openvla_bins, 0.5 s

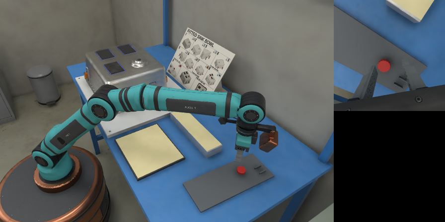R 273 162 950, -1 77 63, 29 -60 74, 49. Base. Camera 794, 0 -78 -63

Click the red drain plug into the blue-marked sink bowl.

138 158 136 127 139 134 112 128 128 128
